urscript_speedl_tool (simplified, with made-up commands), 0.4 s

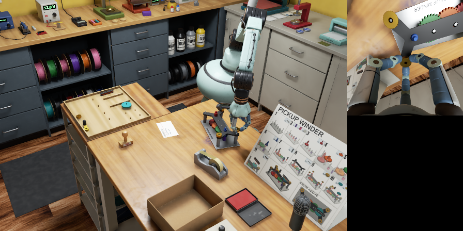R 294 928 1265, 0 100 2, 54 -2 84, 20, tips 0 -16 145, 16 10 146, -16 11 146. Base. Camera 1824, 0 56 83, 100 -1 0

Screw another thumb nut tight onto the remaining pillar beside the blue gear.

speedl(in_tool([0.001, 0.001, 0.015, 0.00, 0.00, 0.00]), a=5)
rq_move(251)
set_thumb([0.000, 0.000, 0.000])
set_index([0.000, 0.000, 0.000])
set_middle([0.000, 0.000, 0.000])
set_base([0.000, 0.000, 0.000])
